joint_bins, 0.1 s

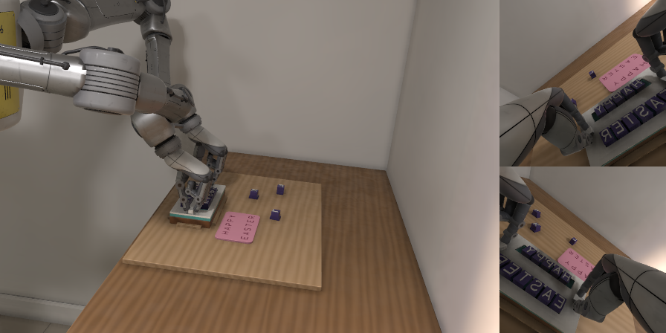R joints 91 -1 -91 78 -130 75 -80, 496 243 899, -1 0 -100, 99 14 -1, 2, tips 16 35 134, 18 58 136, 7 48 68, -11 47 60. L joints 69 95 -122 129 0 -41 114, 469 426 900, -1 0 -100, -99 -15 1, 2, tips 16 -35 134, 18 -59 136, 7 -48 68, -11 -47 60. Torso joints 779. Base. Camera 901 -885 1431, -22 92 -33, 96 27 9

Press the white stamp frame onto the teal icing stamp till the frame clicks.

128 128 128 128 128 128 128 0 128 128 128 128 128 128 128 128 128 128 128 128 129 128 128 129 129 127 127 0 128 128 128 128 128 128 128 128 128 128 128 128 128 128 128 128
